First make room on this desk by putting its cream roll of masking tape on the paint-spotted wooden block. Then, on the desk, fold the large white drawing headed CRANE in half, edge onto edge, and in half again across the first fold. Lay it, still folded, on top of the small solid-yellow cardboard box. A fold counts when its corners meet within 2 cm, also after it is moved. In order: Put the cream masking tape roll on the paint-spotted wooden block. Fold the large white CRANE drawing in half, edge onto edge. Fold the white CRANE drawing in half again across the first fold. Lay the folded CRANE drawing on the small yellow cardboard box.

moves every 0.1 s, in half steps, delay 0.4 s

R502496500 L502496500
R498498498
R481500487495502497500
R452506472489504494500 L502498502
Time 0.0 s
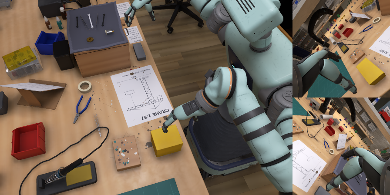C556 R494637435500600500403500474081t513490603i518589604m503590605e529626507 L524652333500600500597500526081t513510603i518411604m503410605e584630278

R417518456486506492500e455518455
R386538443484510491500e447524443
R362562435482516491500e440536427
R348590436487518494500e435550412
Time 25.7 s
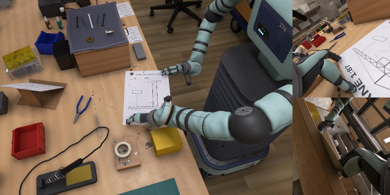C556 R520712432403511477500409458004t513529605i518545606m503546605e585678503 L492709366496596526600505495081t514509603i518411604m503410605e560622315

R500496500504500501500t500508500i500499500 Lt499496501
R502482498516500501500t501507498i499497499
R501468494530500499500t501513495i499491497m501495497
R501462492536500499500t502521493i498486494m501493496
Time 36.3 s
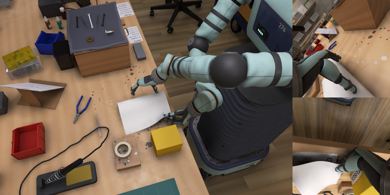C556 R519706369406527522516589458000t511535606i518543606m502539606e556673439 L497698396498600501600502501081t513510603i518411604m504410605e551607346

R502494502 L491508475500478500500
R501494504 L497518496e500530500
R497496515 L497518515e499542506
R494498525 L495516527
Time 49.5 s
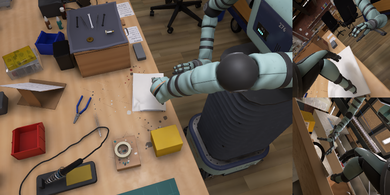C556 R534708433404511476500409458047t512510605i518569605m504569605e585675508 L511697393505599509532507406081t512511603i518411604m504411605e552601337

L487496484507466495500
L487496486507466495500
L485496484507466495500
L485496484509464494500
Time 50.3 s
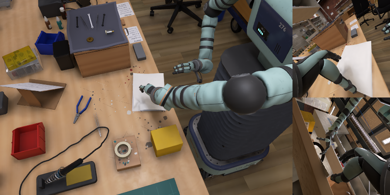C556 R534708433404511476500409458047t512510605i518569605m504569605e585675508 L503696387506597523576511436081t512511603i518411604m504411605e555606324

L485500486507466495500
L488506488507466495500
L492510491507466495500
L497514492507466495500
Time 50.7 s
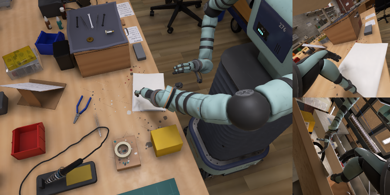C556 R534708433404511476500409458047t512510605i518569605m504569605e585675508 L500696385504595530590510458081t512511603i518411604m504411605e558612317

L499514496506470497500
L502512498506474497500
L502506500
L502502500502496500500
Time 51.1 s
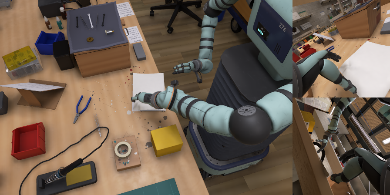C556 R534708433404511476500409458047t512510605i518569605m504569605e585675508 L497699383500594535598506484081t512511603i518411604m504410605e561622313

hold
hold
L505498507490498500500
L507502515477496498500
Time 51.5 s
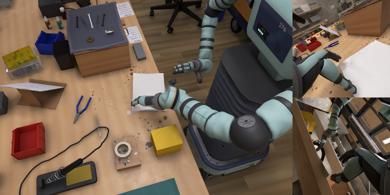C556 R534708433404511476500409458047t512510605i518569605m504569605e585675508 L497701382497593538600505496081t512511603i518411604m504410605e562628313

L508506521469496497500
L508508523465496498500
L508508523465496496500
L508512521467496496500e476488567
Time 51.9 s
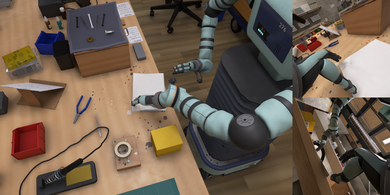C556 R534708433404511476500409457047t512510605i518569605m504569605e585675508 L498702384497595530600504497081t512511603i518411604m504410605e560627316

L507526515477496498500
L506536509488498500500
L503526504
hold
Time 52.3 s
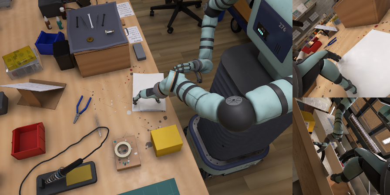C556 R534708433404511476500409458047t512510605i518569605m504569605e585675508 L499705388499600505600501499081t512511603i518411604m504410605e555624328

L504502499
L504500499t501500500
L515500503
L528500507
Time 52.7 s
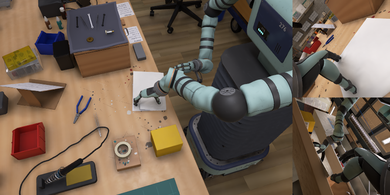C556 R534708433403511476500409458047t513510605i518569605m504569605e585675508 L499709389498600499600502500081t512510603i518411604m503410605e555628333

L536500510
L534498510m501502501
L521486506t501502500
L508474501502502500500m500503501e497478492
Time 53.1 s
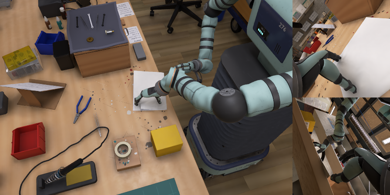C556 R534708433404511476500409458047t512510605i518569605m504569605e585675508 L502709390499600499600501500081t513510603i518411604m503409605e555628332

L504470497510502500500m500501500
L503474495518502501500t499499500
L502476487525504502500
L499478482529504503500
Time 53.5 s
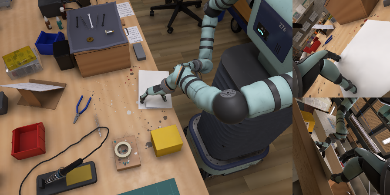C556 R534708433404511476500409458047t512510605i518569605m504569605e585675508 L506707392499600500600501500081t513511603i518411604m504411606e554626331

L497488474531504503500
L497498470531504503500m500499500
L495502472527504501500
L496500476521502502500
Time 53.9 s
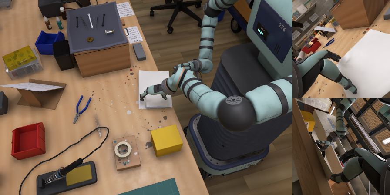C556 R534708433404511476500409458047t512510605i518569605m504569605e585675508 L506702390498599517600503498081t513511603i518411604m504411606e557625321

L499500486511502502500
hold
hold
hold
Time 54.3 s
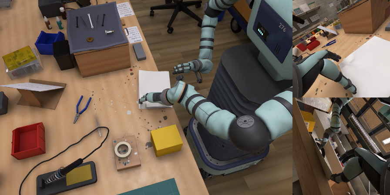C556 R534708433404511476500409458047t512510605i518569605m504569605e585675508 L505702385497593536600505496081t512510603i518411604m504410606e563629311

R487502498490502500500t500505500i500494500m500494500 L500508500504500499500
R475508496480502502500t500511500i500489500m500489500 L500518500506500501500
R470508493476500500500t500512500i500488500m500488500 L502522498506500501500
R470506493480500500500t500511500i500489500m500489500 L504520497e505518503
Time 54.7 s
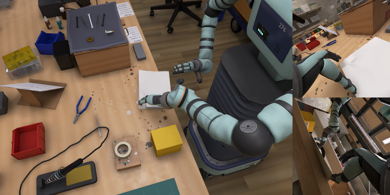C556 R534708433404511476500409458047t512510605i518569605m504569605e585675508 L505703385497593537600505495081t512510603i518411604m504410606e564630310

R468504492488502500500t500504500i500495500m500495500 L504514499e501512506
R468502492t500504500i500496500m500496500 L502508500e501508506
R472500493t500501500m500499500 L502506502e501508504
R479500494t501506498i500495499m500497499 L502504502e501506504
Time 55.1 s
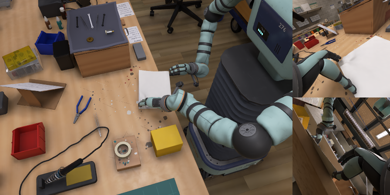C556 R527710432403507475500404472024t513521605i518557605m504557605e585679502 L505707385497591541600505495081t512510603i518411604m504410606e565634311

R489500496t500501500i500499500m500499500 Le498504502
Rt500501500i500501500 Lm499501500
hold
hold
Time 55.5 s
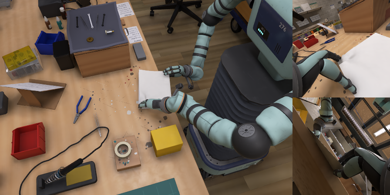C556 R521711430403506476500403474016t513524604i518552605m504554605e582680498 L505709385497591541600506495081t512510603i518411604m504410605e566636311

Lt501500500
Lm498501500
hold
hold
R502496502 Lt500499500m498502501
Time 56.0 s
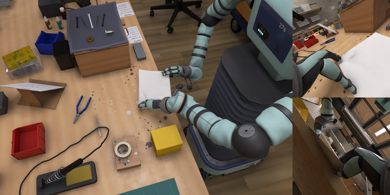C556 R521711430403507476500403474015t513525604i518553605m504553605e582681498 L504709385497591541600506495081t513511603i518411604m504410605e566636311

hold
R502498500 Lt499499499
Lt499500500
Rt500505500i500497500m499499500
Lt500500501
Rt500505500i500497500 Lm498502501
Rt500506500i500497500
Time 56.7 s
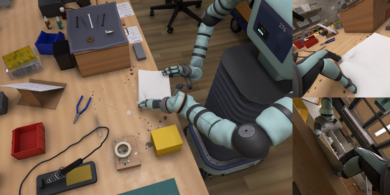C556 R521711430403507476500403474015t513525604i518553605m504553605e582680498 L504709385496591541600506495081t513510602i518411604m504410605e566636311

Ri500497500
Ri500497500
Ri500496499
Ri500495499 Lm498503501
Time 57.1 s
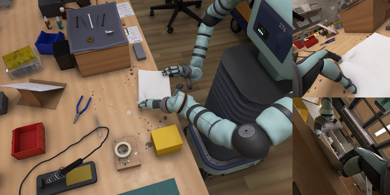C556 R521711430403507476500403474009t513530605i518550605m503552605e582680498 L504709385496591541600506495081t513511603i518411604m504410605e566636311

Lt499500500
hold
hold
Lt499499500
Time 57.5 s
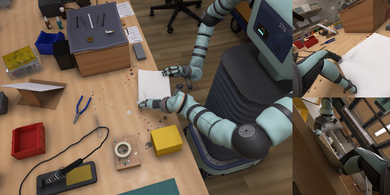C556 R521711430403507476500403474003t513534605i518547605m503552605e582680498 L504709385496591541600506495081t513511603i518411604m503410605e566636311

hold
Rt501504498i500497499
hold
hold
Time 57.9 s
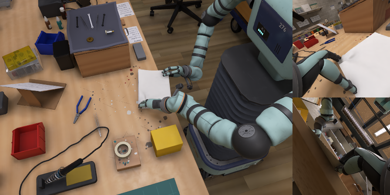C556 R521711430403507476500403474003t513533605i518545605m503552605e582680498 L504709385496591541600506495081t513511603i518411604m503410605e566636311

hold
hold
hold
hold
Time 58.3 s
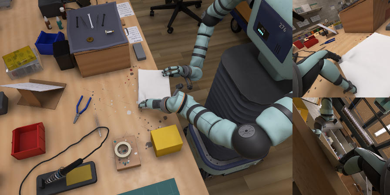C556 R521711430403507476500403474002t513534604i518545605m503552605e582680498 L504709385496591541600506495081t513511603i518411604m503410605e566636311

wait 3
R502486498516498499500
R502476498531498501500 Lm499503500
R501474496536498499500
R501476494538498499500
R503476491537498501500
R502474489537500501500
R502474487539500501500e470466524 Lt500498500
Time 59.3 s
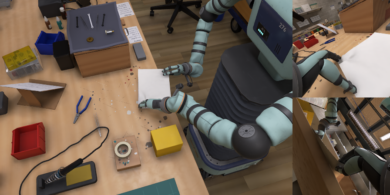C556 R521708430403512477500410457002t513534604i518545605m503552605e578675505 L504709385496591541600506495081t513511603i518411604m503410605e566636311

R499476486539500501500e469466518
R501478484536500499500 Lt500498500
R503478481536500499500 Lt500497500m498504501
R503480481537498501500 Lt500496501
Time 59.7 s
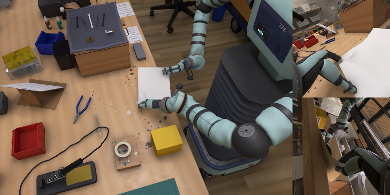C556 R521703428403518481500426433002t513534604i518545605m503552605e573668511 L504709385497591541600506495081t513511603i518411604m504410605e565636311

R500480480537498501500
R500482478537500501500 Lt500496501
R502482475539500501500e472490493
R504484475538500499500e469490487
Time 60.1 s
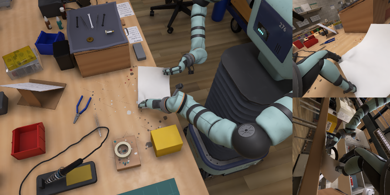C556 R521699424404522486500448415002t513534604i518545605m503552605e568662514 L504709385497591541600506495081t513509603i518411604m503410605e566636311

R501486473536500499500 Lt499498500
R501488473537500501500
R501490473539500501500 Lm499504501
R501490471538500499500
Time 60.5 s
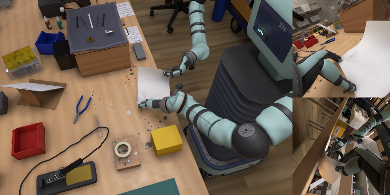C556 R521696420404526493500474403002t513534604i518545605m503552605e563660513 L504709385497591541600506495081t514507603i518411604m503410605e565636311

R503492471536500499500e464504460
R503494471538500499500 Lm499504502
R502494467538500499500
R502496465536500498500
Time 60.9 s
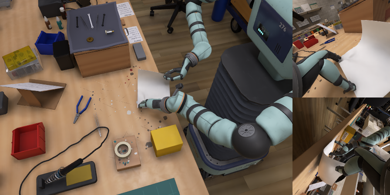C556 R521695414403526501500502400001t513534604i518545605m503552605e557661507 L504709385497591541600506495081t514507603i518411604m503410605e566636311

R502500467536500496500 Lt499499500
R502502467538500495500
R500504467537498493500 Lm499503500
R501506469537498491500
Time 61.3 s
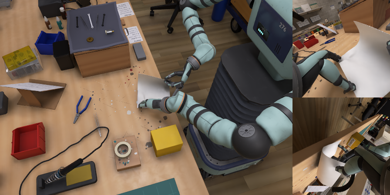C556 R521694407404525508500530405001t513535604i518545605m503552605e550663496 L504709385496591541600506495081t513506603i518411604m503411606e566636311

R501508471535498492500
R503512471535498492500e491510437
R503514471535498492500
R503522471535496490500
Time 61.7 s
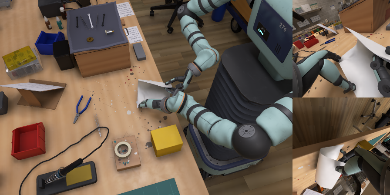C556 R521695400405527514503556417001t513535604i518545605m503552605e547667483 L504709385496591541600506495081t513506603i518411604m504411606e566636311

R501528473534496488500
R501528482537496489500
R502524489533496494500 Lt498499500
R503518493520498496500
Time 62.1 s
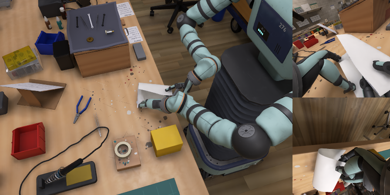C556 R521700394406528519509576435001t512535604i518545605m503552605e546669470 L504709385497591541600506495081t513506603i518411604m504410605e565636311

R502510498
R500504500500500500500m501501500
Rm501505501
Rm501505501
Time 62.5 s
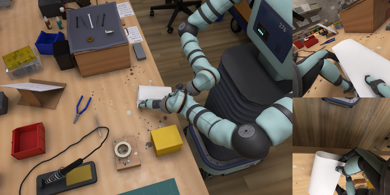C556 R521705391407528524515588454001t512535604i518545605m503551605e548671460 L504709385497591541600506495081t514506603i518411604m504410605e565636311

Rm501505501
hold
hold
Rm501504500
hold
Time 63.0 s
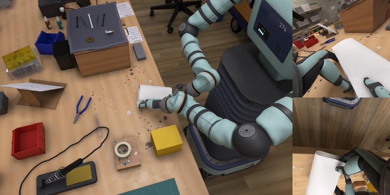C556 R521706391407529523516587454000t512535604i518545605m504549604e548671460 L505709385497591541600506495081t513506603i518411604m503410605e566636311

Rm500504500
Rm500505501 Lm499503500
Rm499506502
Rm499507503
hold
Rm499507502
Rm500506501
Rm501505500
Rm501504500
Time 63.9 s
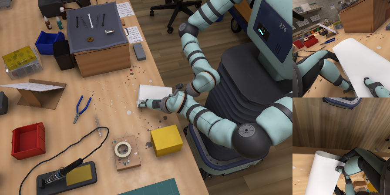C556 R521706391407529523516587454000t512535604i518545605m503550605e547671460 L505709385497591541600505495081t513506603i518411604m503411605e565636311

Rm501504499 Lm499502501
R500504502m501504500
hold
Rm501506502 Lt499499501
Rm501507503
hold
Rm500507503
L502502500500498500500t499500500
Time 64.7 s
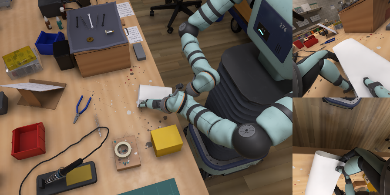C556 R521706391407529523516587454000t512535604i518545605m504548604e547671460 L505709385497591541600506495081t513506603i518411604m503411605e565636311

Rm499505501
Rm499504499
hold
Rm500504500
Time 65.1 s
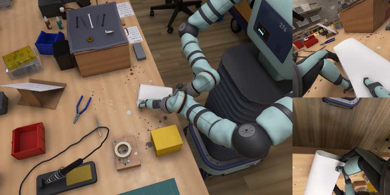C556 R521706391407529523516587454000t512535604i518545605m504550606e547671460 L505709385497591541600505496081t513505604i518411604m503411605e565636311

Rm500504500
Rm501505501 Lm500501500
hold
Rm501507503
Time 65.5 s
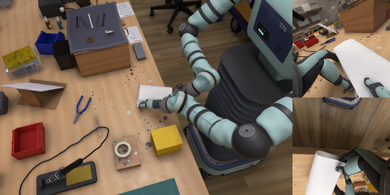C556 R521706391407529523516587454000t512535604i518545605m503548604e547671460 L505709385497591541600505496081t513505604i518411604m504411605e566636311

Rm501507503
Rm501507503
hold
Rm501505501
Rm500504500 Lm499500501
hold
Rm500504500
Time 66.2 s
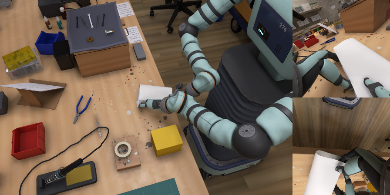C556 R521706391407529523516587454000t512535604i518545605m504550606e547671460 L505709385497591541600505496081t514505604i518411604m504411605e566636311

Rm500504500 Lm499500500
Rm500504500
Rm500504500
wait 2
Rm500506502
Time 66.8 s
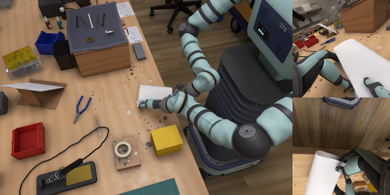C556 R521706391407529523516587454000t512535604i518545605m504548604e547671460 L505709385496591541600506496081t513505604i518411604m504411606e566636311

Rm500507503
Rm501507503
Rm501507503 Lm499500499
Rm501506501
Rm501504500
hold
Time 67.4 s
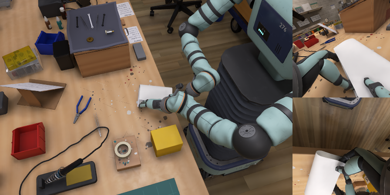C556 R521706391407529523516587454000t512535604i518545605m503549605e547671460 L505709385497591541600506496081t513505604i518411604m504411606e566636311

Rm500504500 Lm499499500
Rm500504500
Rm500504500 Lm499499501
Lm500500501
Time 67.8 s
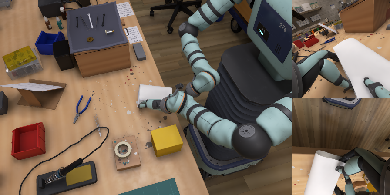C556 R521706391407529523516587454000t512535604i518545605m504549605e547671460 L505709384497591541600505496081t514505604i518411604m503411605e565636311

hold
hold
Rm500506502
Rm500507503
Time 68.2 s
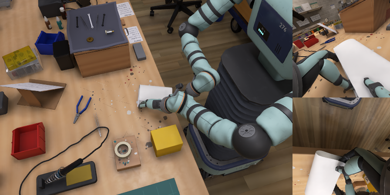C556 R521706391407529523516587454000t512535604i518545605m504548604e547671460 L505709384497591541600506496081t514505604i518411604m503410605e566636311

hold
hold
Lm501500500
Rm500504500
hold
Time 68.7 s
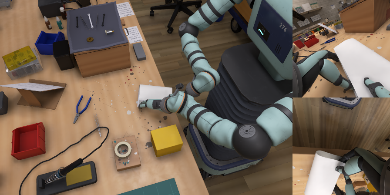C556 R521706391407529523516587454000t512535604i518545605m503549605e547671460 L505709384496591541600506496081t514505604i518411604m503410605e566636311

hold
Rm501504500 Lm500501500
Rm501504500
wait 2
Rm500506502
Rm500507503 Lm499501500
hold
Rm500507503
Lm499501501
Rm500505500 Lt498500500
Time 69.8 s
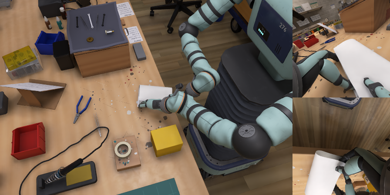C556 R521706391407529523516587454000t512534604i518545605m504548604e547671460 L505709384497591541600505496081t514505604i518411604m504410605e565636311

Rm500504500
hold
Rm500504500
hold
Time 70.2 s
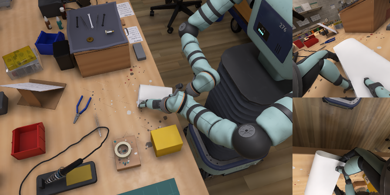C556 R521706391407529523516587454000t512535604i518545605m503550606e547671460 L505709385497591541600505496081t513505604i518411604m503410605e566636311

Rm501504500 Lm500501500
Rm501504500 Lt498500499
hold
R500498502m501505501
R498488502m501507503 Lt498500500
R498476502m500507503
